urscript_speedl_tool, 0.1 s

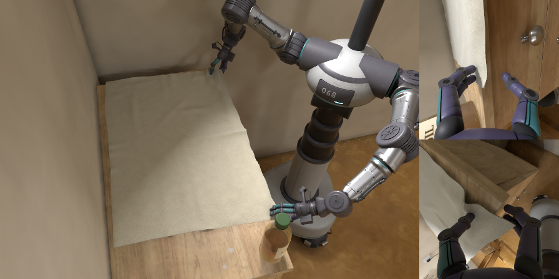R 26 913 1050, -41 82 -40, 58 57 58, 38, tips 0 -25 96, 8 24 97, -8 24 97. L 192 920 458, -86 50 6, 50 87 -4, 33, tips 0 22 96, 8 -22 97, -8 -22 97. Camera 1790, 0 78 62, 100 0 0

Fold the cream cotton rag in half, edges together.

speedl(in_tool([-0.003, 0.000, -0.015, 0.00, 0.00, 0.00]), a=5) # right
rq_move(167) # right
set_thumb([0.000, 0.017, -0.001]) # right
set_index([0.000, -0.016, 0.000]) # right
set_middle([0.000, -0.016, 0.000]) # right
speedl(in_tool([0.004, -0.015, -0.008, 0.00, 0.00, 0.00]), a=5) # left
rq_move(180) # left
set_thumb([0.000, -0.016, 0.000]) # left
set_index([0.000, 0.016, 0.000]) # left
set_middle([0.000, 0.016, 0.000]) # left
